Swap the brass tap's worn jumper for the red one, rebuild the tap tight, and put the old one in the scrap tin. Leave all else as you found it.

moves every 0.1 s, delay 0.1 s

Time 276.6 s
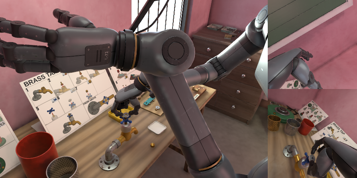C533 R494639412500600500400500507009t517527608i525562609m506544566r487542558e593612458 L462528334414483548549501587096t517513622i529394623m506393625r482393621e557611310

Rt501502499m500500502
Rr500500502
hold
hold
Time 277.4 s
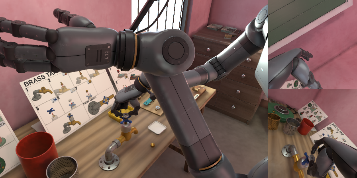C533 R494639412498600504400498507009t517527608i525562609m506544568r487542561e592612457 L462528333414483548549501587096t517513622i529394623m506393625r482393621e557611310

R500502500
R500504500
R501505500
R501505500
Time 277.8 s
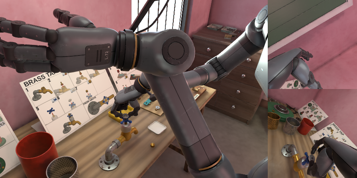C533 R494640412499600504400498507009t517527608i525562609m506544568r487542561e592612457 L462528334414483548549501587096t517513622i529394623m506393625r482393621e557611310

R500504500
R500504500
R500504500
R500504500
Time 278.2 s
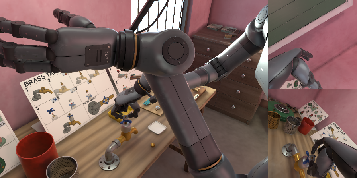C533 R494642412499600504400498507009t517527608i525562609m506544568r487542561e593612457 L462528333414483548549501587096t517513622i529394623m506393625r482393621e557611310

R500500500
hold
hold
hold
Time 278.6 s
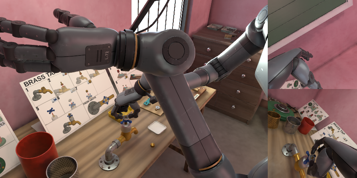C533 R494642412499600504400498507009t517527608i525562609m506544568r487542561e593612457 L462528333414483548549501587096t517513622i529394623m506393625r482393621e557612310

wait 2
Rm500500501
Rt501501499i500498499
Rt500499500i500501500m500500499
Rm500500499
Rt500498500i500502500
Rt500496500i501506500m500500502r500500502
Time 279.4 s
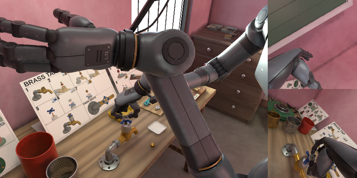C533 R494642412499600504400498507011t517526608i525563609m506544568r487542561e593612457 L462528334414483548549501587096t517513622i529394623m506393625r482393621e557611310

Rt500493501i501509500m500500504r500499504
Rt500495500m500500505r500499504
Rm500500505r500499503
Rr500500502
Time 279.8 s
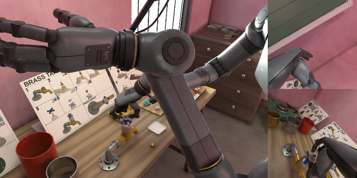C533 R494642412499600504400498507020t517520609i526571609m506544571r487541564e593612457 L462528334414483548549501587096t517513622i529394623m506393625r482393621e557611310

hold
R500494500500499500500m500500501r500500501
R501486500500498500500
R506482500498494502500
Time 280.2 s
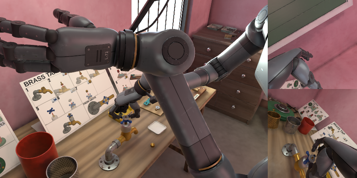C533 R494641412498600504400498506021t517520608i526572609m506544575r487541566e592612458 L462528334414483548549501587096t517513622i529394623m506393625r482393621e557611310

R513483500495488505500
R519488501494485506500
R522494502494484507500t500501500
R522499501493483508500
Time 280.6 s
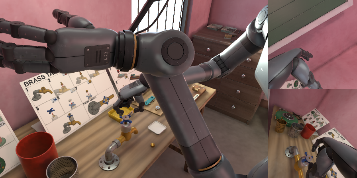C533 R499634412491600497401491488022t517520608i526572609m506544575r487540566e603610466 L462528333414483549549501587096t517513622i529394623m506393625r482393621e557612310

R521503501494483508500i500499500
R520506501495484507500
R518509501495484507500
R517511500496483508500t501502499i500498499
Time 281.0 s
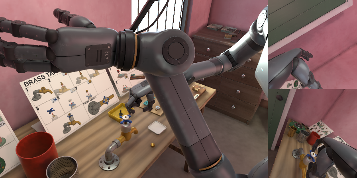C533 R508636412483597486409478465020t517521608i526571609m506544575r487540566e616605474 L462528334414483549549501587096t517513622i529394623m506393625r482393621e557612310

R516514501497483508500t501504499i500496499m500500497r500500498
R514515500498483507500t500501500i500499500m500501500r500500501
R513517500500482506500t500502500i500498500m500500499r500500499
R511517500501482505500t499500500i500500501m500500502r500500501
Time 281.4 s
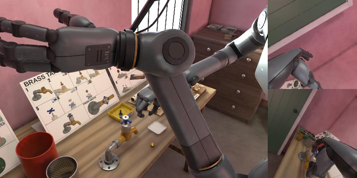C533 R514641412477595477421468447016t518523607i526569608m506544573r487540566e620598481 L462528334414483549549501587096t517513622i529394623m506393625r482393621e557612310

R509518500501482505500t500501500i500498500m500500501
R508519500502482504500t500502499i500496499m500500497r500500498
R507520501504482503500t500499500i500499500m500500501r500500501
R506520501505482502500t500501500i500501500m500500501r500500501
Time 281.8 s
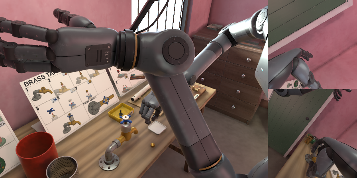C533 R518649412476593473441464427015t517524607i526567609m506544574r487540566e611583490 L462528334414483548549501587096t517513622i529394623m506393625r482393621e557611310

R505519501506482501500t500500501
R504518500507482499500
R504518498507482498500
R503519498507482498500
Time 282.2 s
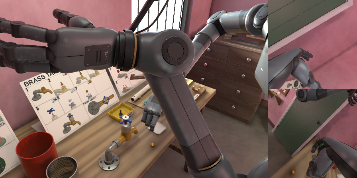C533 R521658412482595476466471411015t517525608i526568609m506544575r487540567e596575491 L462528333414483548549501587096t517513622i529394623m506393625r482393621e557611310

R503520498508482497500
R502520499508482496500
R500520499508483496500
R500522499508483495500
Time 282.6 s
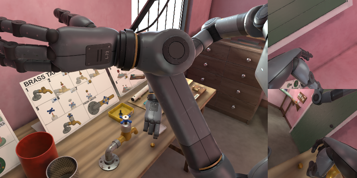C533 R522666412490598482487481403015t517525608i526568609m506544575r487540567e591580487 L462528334414483548549501587096t517513622i529394623m506393625r482393621e557611310

R500523499507484495500
R500519499505487496500
R500514499503492498500
R500508500502496499500
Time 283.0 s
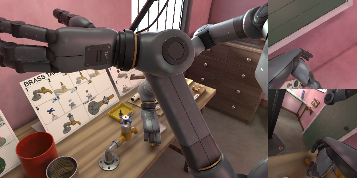C533 R522675412500600490509490401015t517525608i526568609m506544575r487540567e582585480 L462528333414483548549501587096t517513622i529394623m506393625r482393621e557611310

R501504501
R500502500
hold
hold
